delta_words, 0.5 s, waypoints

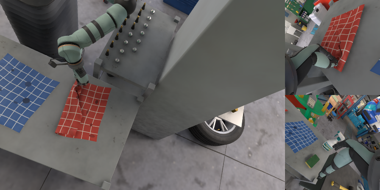R -466 565 566, 0 100 0, -34 0 -94, 81, tips 13 -10 103, 18 89 104, 3 90 105. L -54 859 374, -13 99 10, -74 -16 65, 0, tips 12 -35 105, 18 -40 105, 4 -39 106. Camera 1765, 25 90 36, 96 -27 0

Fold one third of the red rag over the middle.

R right 0 L right 4 up 3 near 1 tipaway 6 ccw 12 tipleft 13t502486495i499508497m500505497
